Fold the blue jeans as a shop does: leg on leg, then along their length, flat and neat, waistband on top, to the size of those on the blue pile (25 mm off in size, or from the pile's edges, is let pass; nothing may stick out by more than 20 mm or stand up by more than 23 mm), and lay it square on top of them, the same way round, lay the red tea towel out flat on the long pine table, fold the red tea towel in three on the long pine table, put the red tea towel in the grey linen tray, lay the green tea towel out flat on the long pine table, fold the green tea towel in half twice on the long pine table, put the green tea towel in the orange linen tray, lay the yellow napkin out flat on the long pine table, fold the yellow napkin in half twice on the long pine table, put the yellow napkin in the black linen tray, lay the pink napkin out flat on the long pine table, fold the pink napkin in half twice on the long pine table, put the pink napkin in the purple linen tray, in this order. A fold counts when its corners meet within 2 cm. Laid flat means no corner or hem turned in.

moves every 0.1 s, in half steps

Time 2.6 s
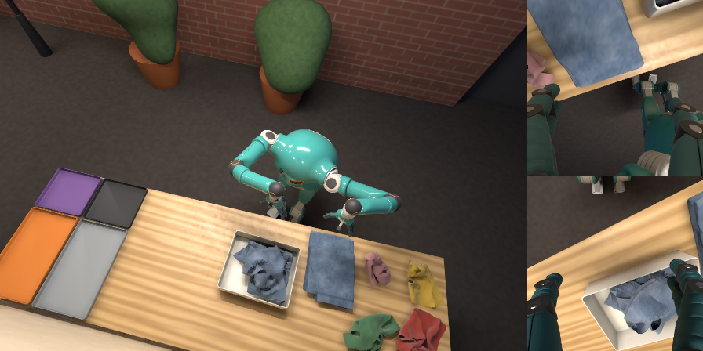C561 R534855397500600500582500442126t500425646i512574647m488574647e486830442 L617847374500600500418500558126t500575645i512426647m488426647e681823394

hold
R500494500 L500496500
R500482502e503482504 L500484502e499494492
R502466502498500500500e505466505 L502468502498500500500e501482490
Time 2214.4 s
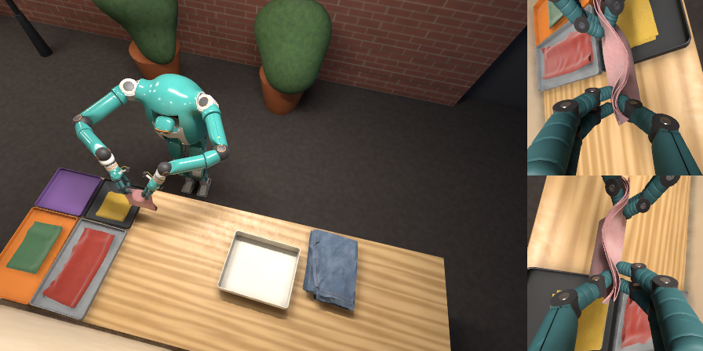C561 R337864424538578451501446416000t500491647i512509648m488507647e267828509 L363864417445579473538553576000t500509647i512492648m488492648e462826465

B500461500
B501460501
B501459501
B500459500
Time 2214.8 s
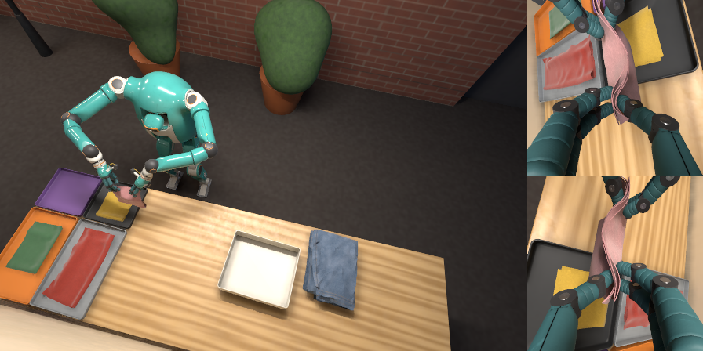C561 R320864427538578451501446416000t500491647i512509648m488507647e250828513 L346864421445579473538553576000t500509647i512492648m488492648e445826469

B500459500
B500460501
B500460501
B500459500
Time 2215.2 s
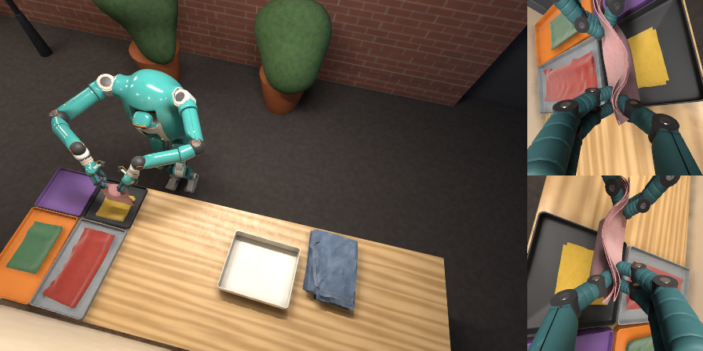C561 R303864431538578451501446416000t500491647i512509648m488507647e233828517 L329864425445579472538553576000t500509647i512492648m488492648e428826473

B500459500
B500459501
B500460501
B500461501
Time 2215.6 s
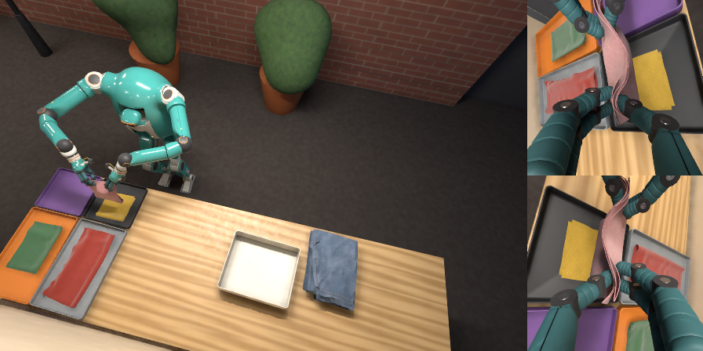C561 R286864435538578451501446416000t500491647i512509648m488507647e216828520 L312864429445579472538553576000t500509647i512492648m488492648e411826477

B500461500
B500461500
B500462500
B500463501
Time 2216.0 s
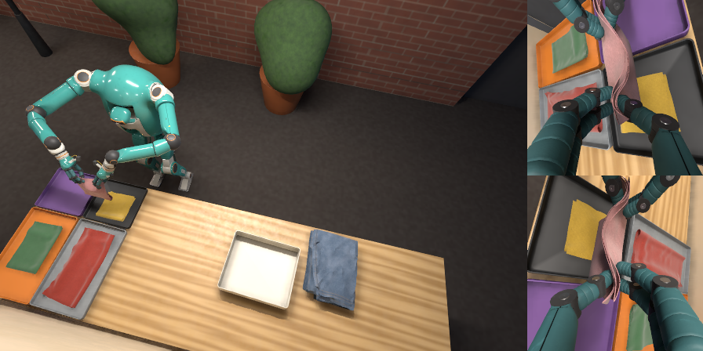C561 R269864439538578451501446416000t500491647i512509648m488507647e199828524 L295864432445579472538553576000t500509647i512492648m488492648e395826481

B500464501
B500465501
B500466500
B500467500
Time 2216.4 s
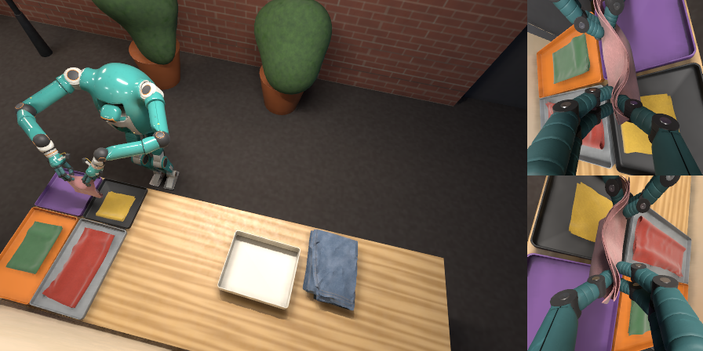C561 R255864442538578451501446416000t500491647i512509648m488507647e184828527 L281864436445579472537553576000t500509647i512492648m488492648e380826484

B500468500
B500469501
B500470501
B500472500
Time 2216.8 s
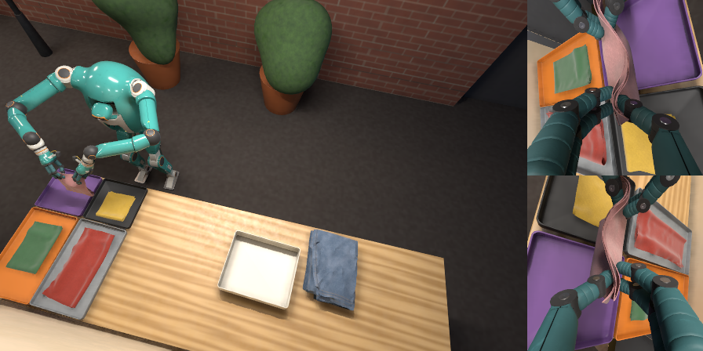C561 R242864445538578451501446416000t500491647i512509648m488507647e171828530 L268864438446579472537553576000t500509647i512492648m488492648e367826487

B500474500
B500475500
B500476500
B500478500
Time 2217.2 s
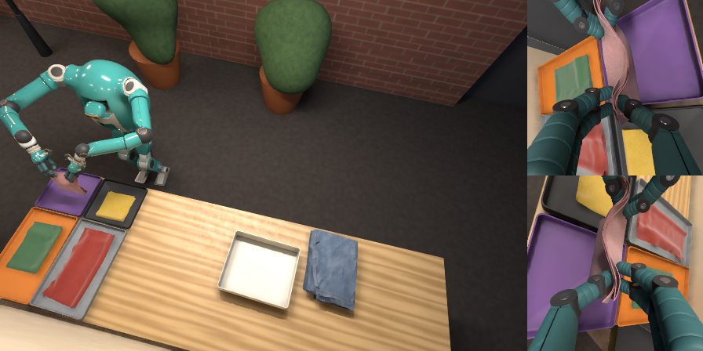C561 R231864447538578451501446416000t500491647i512509648m488507647e160828532 L257864441445579472537553576000t500509647i512492648m488492648e356826489

B500480501
B500482501
B500484500
B500485500
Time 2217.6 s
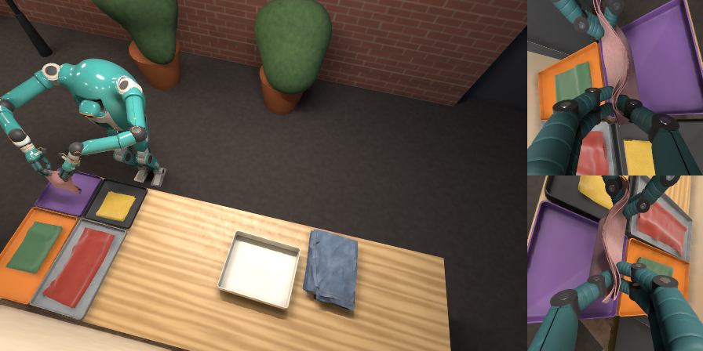C561 R223864449538578451501446416000t500491647i512509648m488507647e153828534 L249864443446579472537553576000t500509647i512492648m488492648e348826491

B500487500
B500489500
B500491500
B500493500
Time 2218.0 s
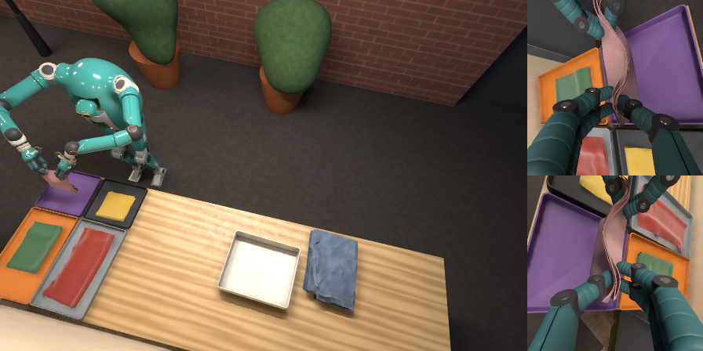C561 R218864450538578451501446416000t500491647i512509648m488507647e148828535 L244864444446579472537553576000t500509647i512492648m488492648e343826492

B500495500
B500497500
hold
hold
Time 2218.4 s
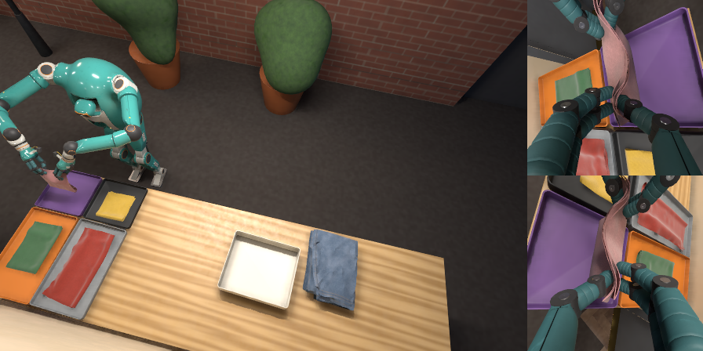C561 R217864450538578451501446416000t500491647i512509648m488507647e146828535 L243864444446579472537553576000t500509647i512492648m488492648e342826493

hold
hold
hold
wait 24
R499500494 L499500494
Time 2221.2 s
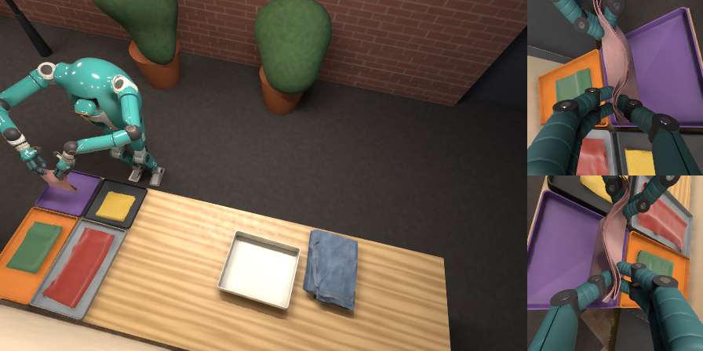C561 R217864450538578451501446416000t500491647i512509648m488507647e146828535 L243864444446579472537553576000t500509647i512492648m488492648e342826493

R495502485498500500500 L495500487498500500500
R492504473496502501500 L491500477497500503500
R488506464496502499500 L489502468495502503500
R488508457496502499500 L489506459495502503500
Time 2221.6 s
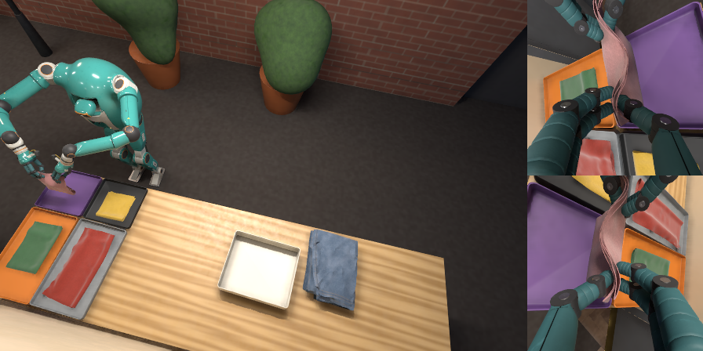C561 R215864443538577449501444417000t500491647i512509648m488507647e148829533 L241865438444577470537555575000t500509647i512492648m488492648e339827492

R488514454494502499500 L489510451495500503500
R487518452492502500500 L488516447493500504500
R485522450492502500500 L487522450493500504500
R483526453492502500500 L486528456493500504500
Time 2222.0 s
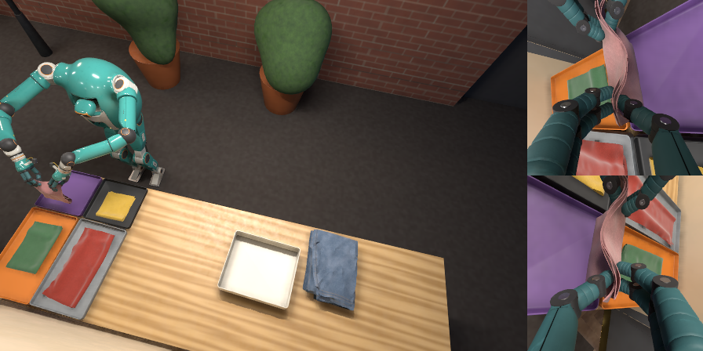C561 R212869433538574444499440420000t500491647i512509648m488507647e153832530 L238869427442574467536560572000t500509647i512492648m488492648e333830491

R483534461492500502500 L487534462493500504500
R488544476492500502500 L492542475493500504500
R493550489 L497550488
R497552497496500499500 L499554496496498501500
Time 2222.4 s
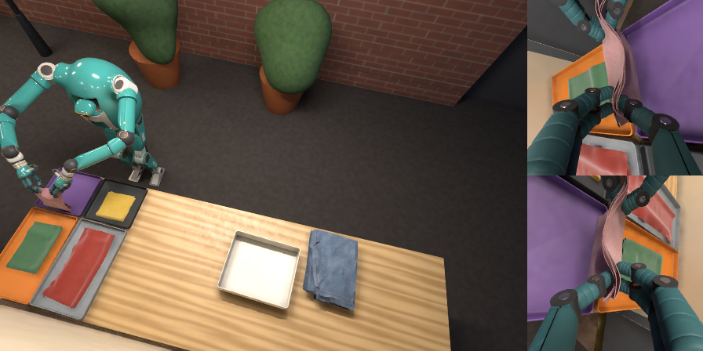C561 R210878428537572441500437423000t500491647i512509648m488507647e155837529 L237878422440572464535563570000t500509647i512492648m488492648e329835491

R500550502496500499500 L502554502496498501500
R502550510 L505552511
R506546517498500500500 L505550521498500502500
R508544529496500501500 L507546529
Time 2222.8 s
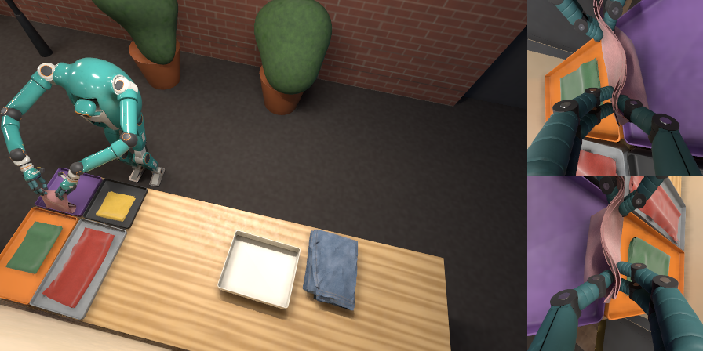C561 R211889430538570440500435424000t500491647i512509648m488507647e155843531 L237890425440571463533565568000t500509647i512492648m488492648e331841492

R508546537 L508544537498500500500
R509544539 L509540539
R508542537498500500500 L506540538498500500500
R509542539 L506538538
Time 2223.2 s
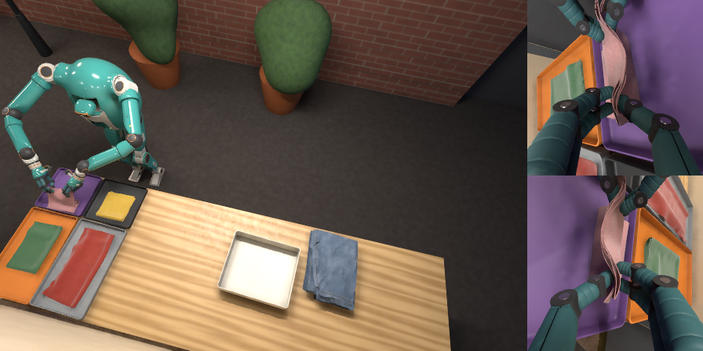C561 R212898439537570438500434425000t500491647i512509648m488507647e151848537 L239898434440570462533566568000t500509647i512492648m488492648e336846495

R511540539 L508536537498502502500
R511536541498500498500 L510532537
R509532541 L511532539498500500500
R509530541 L511530541
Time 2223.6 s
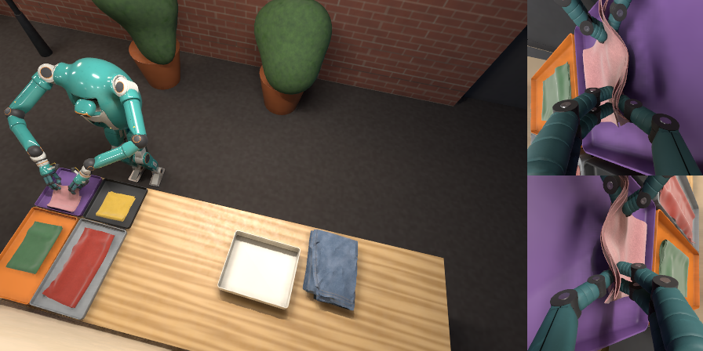C561 R215906448537569438499433426000t500491647i512509648m488507647e148854542 L241905442439569461533567566000t500509647i512492648m488492648e341851498

R509528541 L511530541
R511526539 L510526537
R509522533 L507520533
R507514523 L506514525
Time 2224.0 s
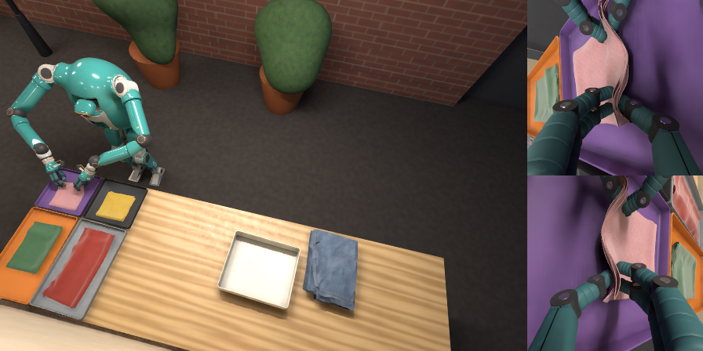C561 R217911455537569438499433426000t500491647i512509648m488507647e146859547 L243910450439569461533567566000t500509647i512492648m488492648e346856502

R503510516 L504510518
R502504508 L502506508
hold
hold
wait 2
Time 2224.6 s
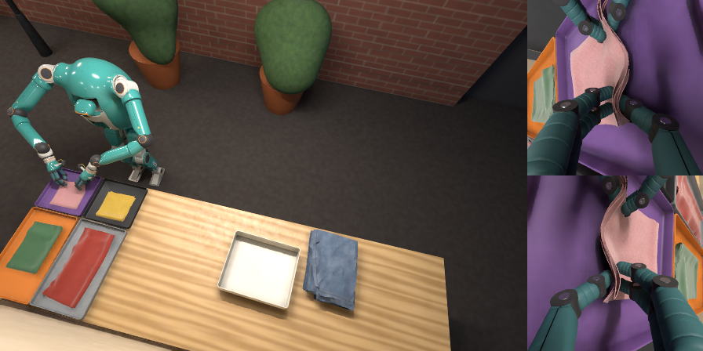C561 R217912457538569438500433426000t500491647i512509648m488507647e146860548 L243912451439569461533567567000t500509647i512492648m488492648e347857503

hold
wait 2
R502490489t500529483m500479489 L496492493t500484492
R502482481t500518489i500485492m500488493 L495484485t500493495i500505496m500505496
R502482481t500497496i500505497m500507498 L492484483t500509499i500490499m500490499
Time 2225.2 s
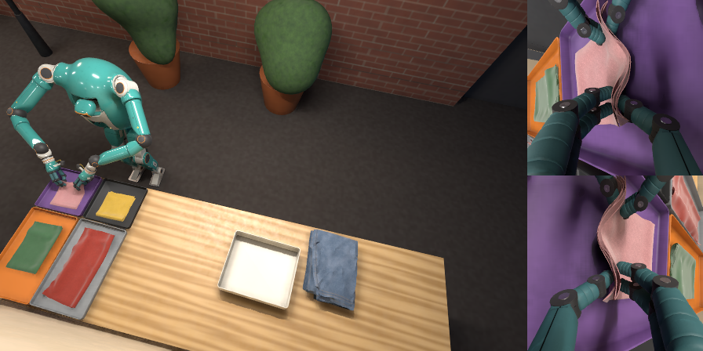C561 R217909454537569438499433426000t500491646i512509648m488507647e146858547 L243909449439569461533567566000t500509646i512491647m488492647e346856502

R501488485t500481499i500518499m500519500 L493490487t500520499i500481499m500481499
R503494495502500502500t500478500i500521500m500523501 L497496495502500500500t500522500i500479500m500478500
R503500503504500501500m500519501 L501498504503500497500t500515500i500486500m500485500
R502502510510500500500t500492500i500508500m500509500 L502502510509500496500t500506500
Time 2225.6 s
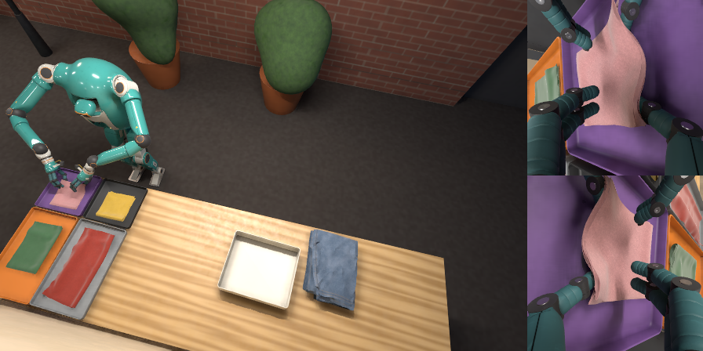C561 R218909454537570440500435424041t500470645i512528647m488528647e147857545 L242909449440571462534565568041t500530646i512472647m488472647e344855501

R503504512516500498500t500498500i500502500 L501502512515500493500m500498500
R503502514520500500500 L501502514518500490500
R503504516522500499500 L502500518520500489500
R504502518522500499500m500499500 L502500518521500491500
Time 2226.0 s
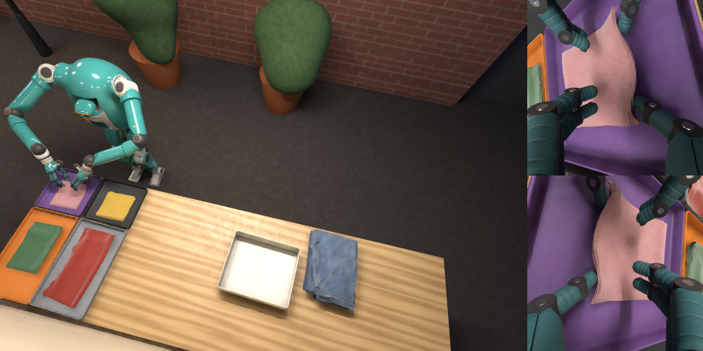C561 R218909457538579451499447415043t500469645i512529647m488530647e148853542 L243909452445579473538553576043t500531646i512471647m488471647e342851499

R506500519518500500500 L502498518517500492500
R506492519513500501500 L502494518511500493500
R504484520508500500500 L504486520507500496500
R504474518 L506476517
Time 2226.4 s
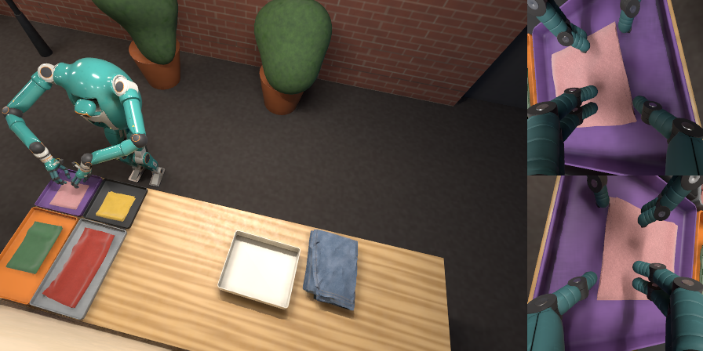C561 R219907462537583458499455411043t500469645i512529647m488529647e147851541 L243907457448583479539545580043t500531646i512471647m488471647e342848497

R503468516 L505468513
R503462512 L502462508
R502462508 L499462504
R499476504 L498474502
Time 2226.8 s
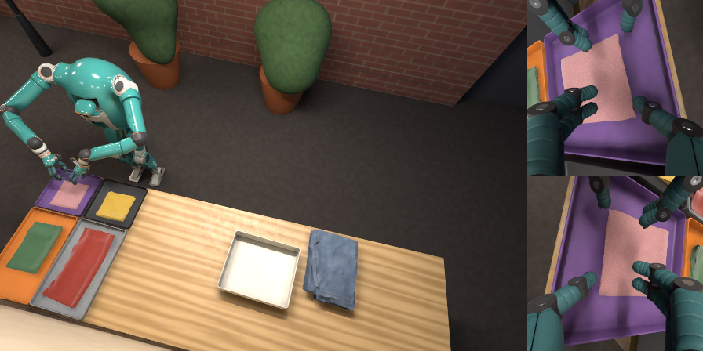C561 R220899464537582458499455411043t500469645i512529647m488529647e145847541 L244899458448583479539545580043t500531646i512471647m488471647e344844497

R498492500
hold
hold
R495490505t500496500i500504500m500505500 L509492502t500504500i500496500m500496500
R489480513t500488500i500513500m500513500 L516482507t500512500i500488500m500488500
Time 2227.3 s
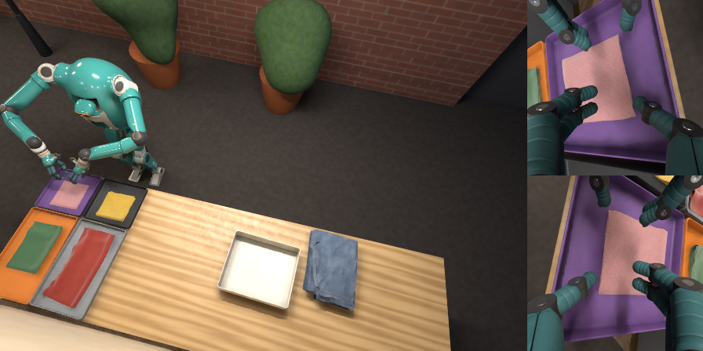C561 R219898464537583458499455411044t500469645i512530647m488529647e144846542 L244898458448583479539545580044t500531646i512470647m488470647e345843497

R480468523500500498500t500480500i500521500m500521500 L525468511500500502500t500520500i500480500m500480500
R471462533501500496500t500475500i500526500m500525500 L536458514501500504500t500525500i500474500m500474500
R463456545501500496500t500475500i500524500m500527500 L546452523503500503500t500527500i500472500m500472500
R461452554499500496500t500476500i500525499m500526499 L552450531503498503500t500524500i500474500m500474500
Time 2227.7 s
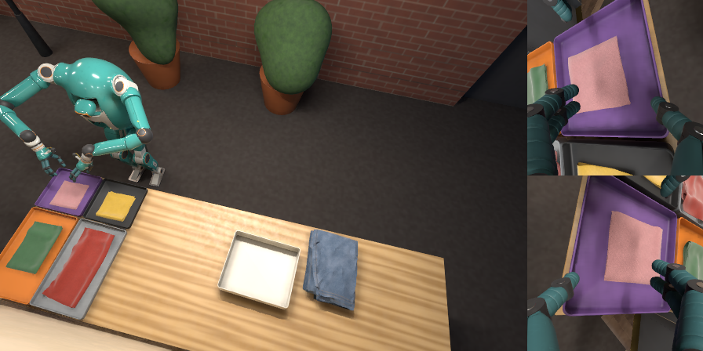C561 R213890471539582458498455411096t500443646i512556648m488556648e137841548 L252890462446582479538545580097t500558646i512444648m488444647e353838499

R465450563499502496500t500485500m500517499 L558450540503496503500t500515500
R469450571501504496500i500511499m500509499 L561450546503496503500i500491499m500491499
R469454574502506498500t500494499 L567454551500496502500t500505499
R468460575502506498500t500497499i500501500 L569460554500496502500t500503499
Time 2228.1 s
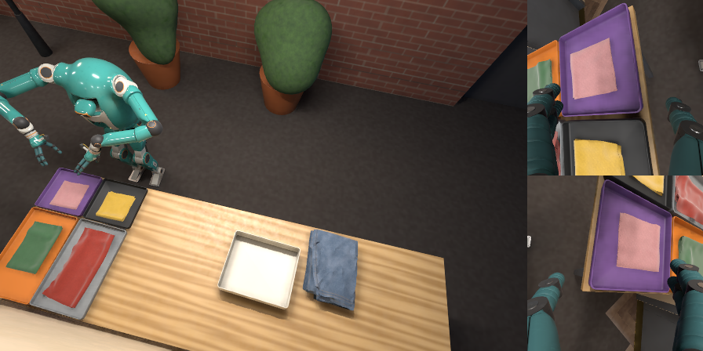C561 R206879486540580456494454411126t500427646i512574646m488574646e127833562 L265879472445581478535546582126t500573646i512426647m488426647e368830508

R464464576502504498500 L571466554502496502500
R463468574500504498500 L571472552502494502500
R463478566500506498500 L565480545502494502500
R467486554502506500500 L555488537500494500500
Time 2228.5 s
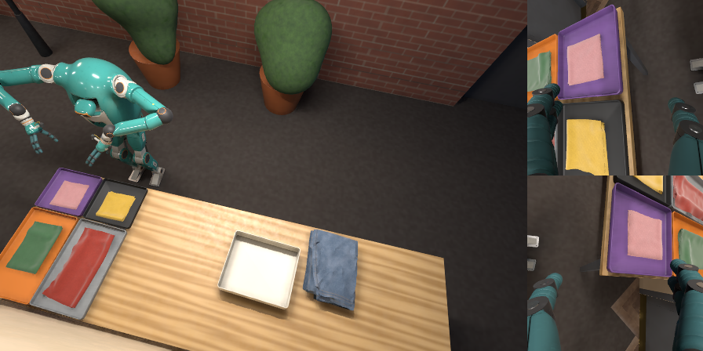C561 R198873502539580454490454412126t500425645i512574647m488574646e121821580 L280873483445580476530545584126t500575645i512426647m488426647e382819522

R474492539502504500500 L539494526500496500500
R483494526500504500500 L526496515502498500500
R493498514 L512498506502498500500
L504500501
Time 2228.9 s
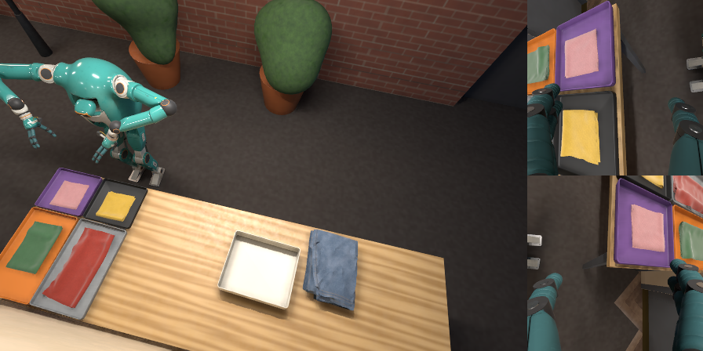C561 R194871508538580453487454412126t500425645i512574647m488574646e120815589 L286872487446580475528545585126t500575645i512426647m488426647e387814529

hold
hold
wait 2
R498500498
R496500499
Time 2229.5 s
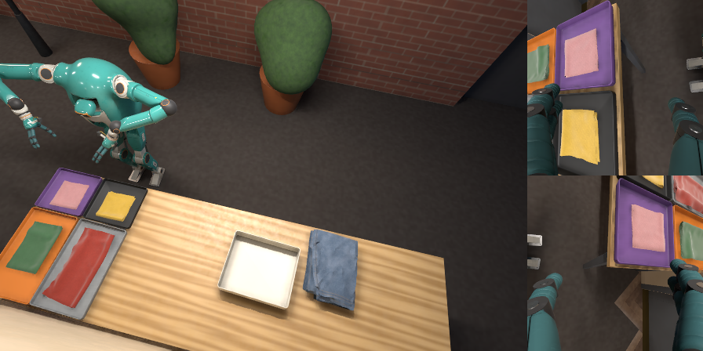C561 R194871508538580453487454412126t500425645i512574647m488574646e120815588 L287872487446580475528545585126t500575645i512426647m488426647e387814529

hold
hold
hold
E508499
E532494
